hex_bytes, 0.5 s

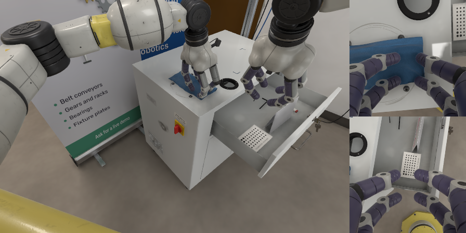R 327 396 512, 24 93 28, 75 0 -66, 28, tips 29 -27 235, 29 26 234, -29 27 235, -29 -27 235. L 122 516 699, 17 98 12, 55 0 -84, 32, tips 29 29 235, 29 -29 235, -29 -28 234, -29 29 234. Camera 1397, 0 71 70, 100 0 0

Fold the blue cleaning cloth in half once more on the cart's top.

7FF7FE8008008007FFDC080080080080080080080080080080080080081F78F6D680A79D7E5D748008008008008008008007F27FF800800800
